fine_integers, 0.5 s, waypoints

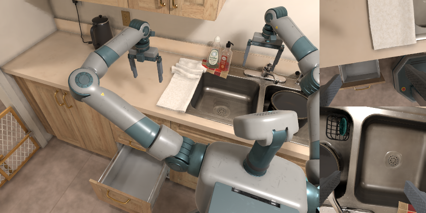R 702 32 1153, 0 0 -100, 0 100 0, 128. L 424 532 1143, 5 -7 -100, 0 -100 7, 128. Camera -374 130 1834, 65 28 -71, 38 -93 -2
70230,3164,115289,-27,-31390,27,12800,42353,53177,114344,30713,67,819,12800

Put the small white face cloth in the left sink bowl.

70224,3160,115303,-31,-31403,16,12800,42083,58217,108157,28991,-1037,2302,12800
